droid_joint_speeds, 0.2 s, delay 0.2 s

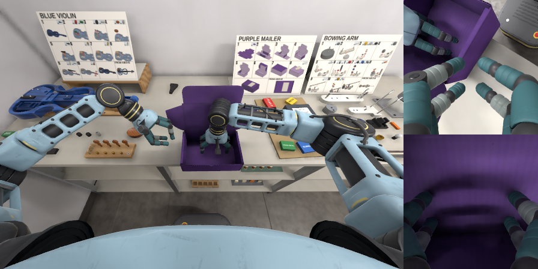R joints 72 28 -88 103 73 -86 -16, 419 -54 16, 0 0 -100, -1 100 0, 90, tips 19 -54 131, 19 53 131, -19 53 131, -19 -54 131. L joints 53 60 -56 113 104 -76 -16, 407 129 116, -12 -59 -80, -51 72 -46, 15, tips 19 16 130, 19 -15 129, -19 -15 129, -19 15 129. Torso joints 701. Base. Head 0 55. Camera 122 1 541, 57 0 -82, 0 -100 0

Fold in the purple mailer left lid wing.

[0.00, 0.00, 0.00, -0.01, 0.00, 0.00, -0.01, 0.19, 0.000, 0.000, 0.000, 0.000, 0.000, 0.000, 0.000, 0.000, 0.000, 0.000, 0.000, 0.000, -0.03, -0.13, 0.05, -0.67, 0.46, 0.00, 0.71, 1.00, 0.000, -0.043, -0.019, 0.000, 0.065, -0.032, 0.000, 0.069, -0.032, 0.000, -0.068, -0.032, -0.001, 0.000, 0.000, 0.00, 0.00, 0.00]
